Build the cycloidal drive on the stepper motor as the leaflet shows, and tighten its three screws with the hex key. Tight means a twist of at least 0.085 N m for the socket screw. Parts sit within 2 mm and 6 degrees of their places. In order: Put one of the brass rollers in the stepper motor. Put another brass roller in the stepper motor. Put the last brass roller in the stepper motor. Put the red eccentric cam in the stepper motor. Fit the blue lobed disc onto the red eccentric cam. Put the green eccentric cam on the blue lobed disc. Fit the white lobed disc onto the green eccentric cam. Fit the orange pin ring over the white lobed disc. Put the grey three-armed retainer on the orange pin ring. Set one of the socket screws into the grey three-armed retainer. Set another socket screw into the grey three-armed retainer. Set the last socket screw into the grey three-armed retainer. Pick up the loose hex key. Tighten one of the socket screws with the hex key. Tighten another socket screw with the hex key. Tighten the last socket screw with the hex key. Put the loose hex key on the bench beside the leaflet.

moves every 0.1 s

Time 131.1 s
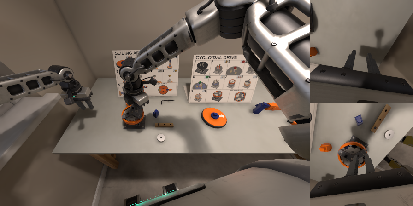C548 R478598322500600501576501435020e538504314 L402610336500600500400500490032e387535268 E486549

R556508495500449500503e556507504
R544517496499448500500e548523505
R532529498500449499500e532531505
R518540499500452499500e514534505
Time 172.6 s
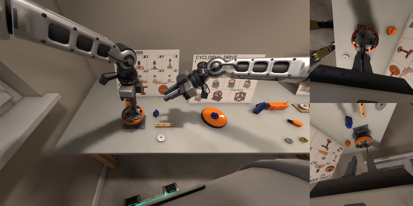C548 R505580329423564501499500400028e606527290 L471587323499600500508500600005e427494282 E486549

L501501499
L500502499
L500503499
L500503500
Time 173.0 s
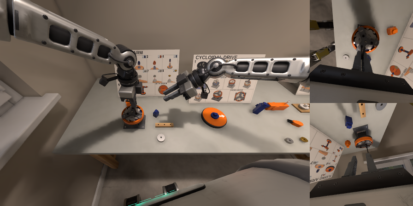C548 R505580329423564501499500400028e605527290 L471588323499600500508500600005e427494282 E486549

L500503500
L500503500500504500500
L500502500500523500500
L500501500500543500500
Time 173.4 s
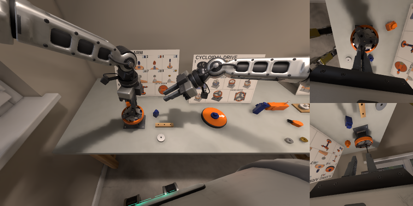C548 R505580329423564501499500400028e605527291 L471589323499600500531500595005e426495282 E486549

L500501499500553500500
L500501499499554499500
L500501500499554500500
L500501500500554500500
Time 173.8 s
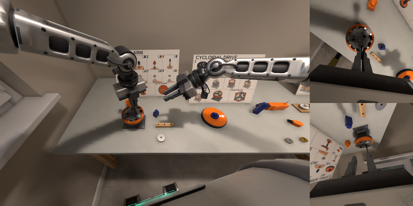C548 R505580329423564501499500400028e606527290 L471589323499600500591501542005e421500284 E486549

L500501500500555499500
L499501500500555499500
L500501500500554499500e493509501
L500501500500554500500
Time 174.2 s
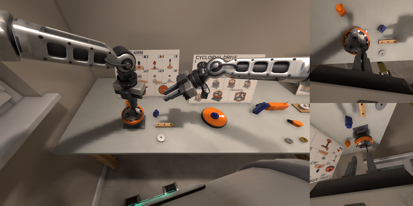C548 R505580329423564501499500400028e606527291 L470589323500600501593500462005e417505284 E486549

L500501500500554500500
L500501501499554500500
L500501501499555499500
L500501500500555499500
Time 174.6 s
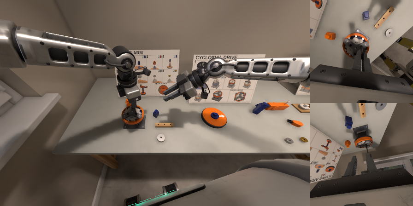C548 R505580329423564501499500400028e605527290 L470589323500600500535500406005e415509284 E486549

L500501500500554499500e497505500
L501501500500554500500
L501501500500554500500
L500501500499555500500
